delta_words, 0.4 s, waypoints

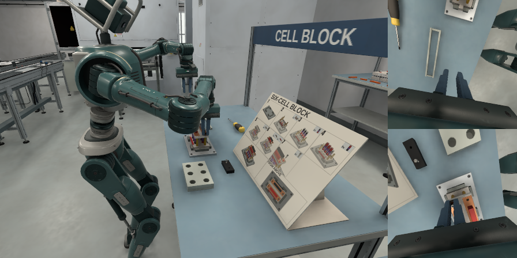R 48 388 814, 0 100 -1, -100 0 -5, 8. L -39 283 1121, 0 100 0, -98 0 -18, 20. Base. Camera 484, 0 42 91, 100 1 0

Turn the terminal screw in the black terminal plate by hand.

R left 3 away 1 cw 50 close 8 L right 0 B500500500
